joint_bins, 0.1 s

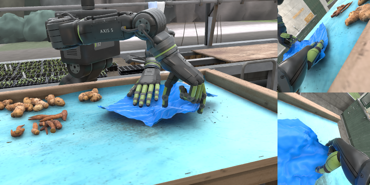R joints 90 44 -84 45 93 -66 -15, 649 -411 951, -13 -2 -99, 96 24 -13, 51, tips 15 1 125, 15 90 126, 6 43 74, -10 40 66, -21 40 59. L joints 77 -5 -91 72 72 -37 6, 452 -257 867, 6 -21 -98, -25 94 -22, 30, tips 55 -104 74, 26 -142 98, 4 -154 101, -17 -143 99, -39 -123 85. Torso joints 376. Camera 843 -971 1181, -48 82 -31, 87 49 -5

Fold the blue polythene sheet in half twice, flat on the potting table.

129 128 128 129 128 127 129 121 128 128 128 128 128 128 128 128 128 128 128 128 128 128 128 128 128 128 128 128 128 128 77 128 128 128 128 128 128 128 128 128 128 128 128 128 128 128 128
